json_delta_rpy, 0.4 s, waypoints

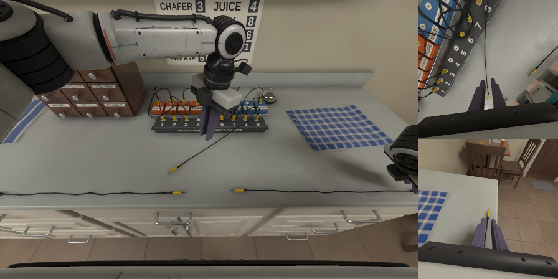R 316 -579 49, 0 -70 -71, -100 1 0, 17. L 462 9 104, -6 16 -98, -73 -68 -7, 17. Base. Head 0 50. Camera 147 0 451, 64 0 -77, 0 -100 0

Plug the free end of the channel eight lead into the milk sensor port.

{"right": {"position": {"x": 0.0, "y": 0.0, "z": -0.2}}, "left": {"position": {"x": -28.0, "y": 46.5, "z": -26.0}, "rotation": {"roll": 17.6, "pitch": 17.7, "yaw": -1.5}}, "base": {"forward": -0.1, "left": 0.0, "turn_left": 0.0}}
